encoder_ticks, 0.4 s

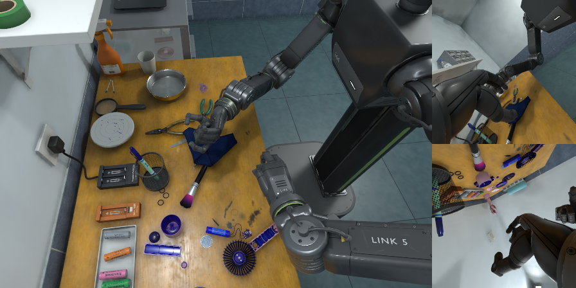R joints 31 -3 -42 93 18 -23 -109, 589 152 209, 94 20 28, -13 96 -25, 29, tips 13 11 91, 13 68 91, 5 37 62, -8 34 56, -18 33 50. L joints -24 109 4 105 -1 62 74, 407 279 203, 4 -50 -86, -7 86 -50, 44, tips 13 -11 104, 20 -68 105, 6 -68 105, -9 -34 55, -18 -33 50. Torso joints 629. Camera 560 514 721, -7 -53 -84, -99 11 1
2398,2012,1565,3110,2250,1786,803,29,13,11,91,13,68,91,5,37,62,-8,34,56,-18,33,50,1776,3290,2093,3238,2033,2757,2887,44,13,-11,104,20,-68,105,6,-68,105,-9,-34,55,-18,-33,50,629

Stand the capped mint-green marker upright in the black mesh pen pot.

done
